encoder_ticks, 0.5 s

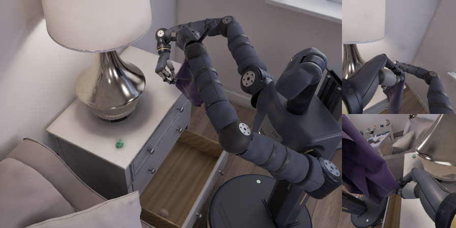R joints 35 99 -56 76 -22 90 132, 324 -499 860, -43 62 -66, 83 55 -1, 0, tips 14 40 125, 26 48 125, 6 51 126, -10 43 56, -22 42 51. L joints 121 -16 -80 69 136 -32 40, 276 -382 1182, -62 -54 -58, -54 82 -19, 0, tips 14 -39 125, 24 -48 125, 7 -48 126, -10 -43 56, -22 -42 51. Torso joints 532. Camera 692 661 2007, -19 -63 -75, -96 28 1
2449,3174,1414,2910,1802,3074,3551,0,14,40,125,26,48,125,6,51,126,-10,43,56,-22,42,51,3428,1864,1137,2834,3592,1680,2499,0,14,-39,125,24,-48,125,7,-48,126,-10,-43,56,-22,-42,51,532

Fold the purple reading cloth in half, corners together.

2494,3206,1419,2830,1767,3053,3546,0,19,78,106,18,31,116,4,32,114,-10,42,56,-21,41,52,3442,1874,1122,2866,3542,1752,2356,0,20,-74,106,18,-31,117,4,-30,115,-10,-44,56,-21,-42,51,533
